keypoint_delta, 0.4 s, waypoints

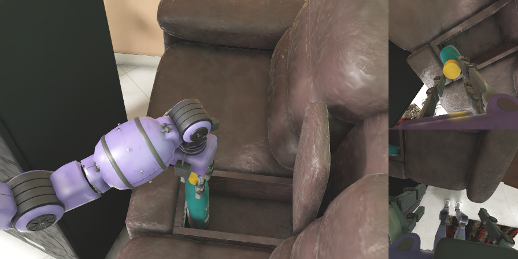R -134 747 73, 0 100 0, -12 0 -99, 128. L 3 982 520, 3 100 0, 92 -3 -40, 37. Camera 1610, 0 83 56, 100 0 0

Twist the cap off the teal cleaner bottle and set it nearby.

R502501502499500503498499494 L503520499461501524525498474
